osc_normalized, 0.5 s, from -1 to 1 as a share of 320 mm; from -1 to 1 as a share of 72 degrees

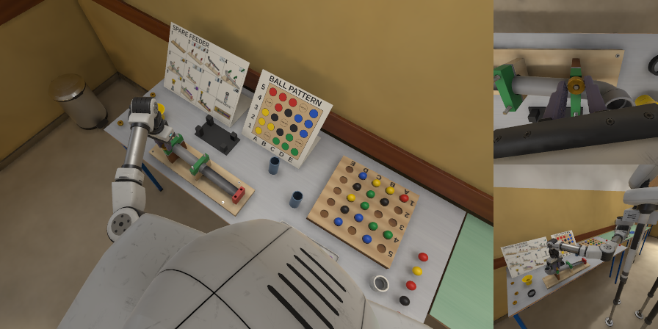R 560 510 899, -1 0 -100, 3 100 0, 28. Base. Camera 188 20 1770, 42 18 -89, 37 -93 -1

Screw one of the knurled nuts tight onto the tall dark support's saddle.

[0.001, -0.001, -0.001, 0.002, -0.001, -0.191, 1.00, 0.000, 0.000, 0.000]
